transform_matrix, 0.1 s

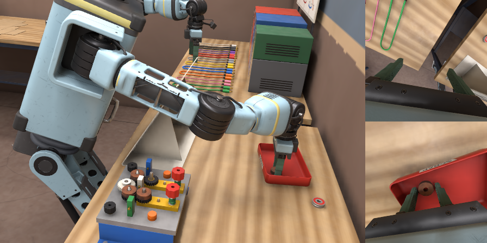R 609 -246 19, 0 -1 -100, 28 96 -1, 44. L 411 381 208, 0 0 -100, 0 -100 0, 110. Base. Camera 157 -1161 654, 13 89 -45, 99 -12 6
right matrix: -0.960 0.279 0.002 0.609 0.279 0.960 -0.008 -0.246 -0.005 -0.007 -1.000 0.019; gripper: 0.044
left matrix: 1.000 0.001 0.000 0.411 0.001 -1.000 -0.001 0.381 0.000 0.001 -1.000 0.208; gripper: 0.110
base: 0.000 0.000 0.000

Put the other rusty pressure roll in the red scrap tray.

right matrix: -0.960 0.279 0.002 0.610 0.279 0.960 -0.008 -0.246 -0.004 -0.007 -1.000 0.032
left matrix: 1.000 0.001 0.000 0.412 0.001 -1.000 -0.001 0.381 0.000 0.001 -1.000 0.208
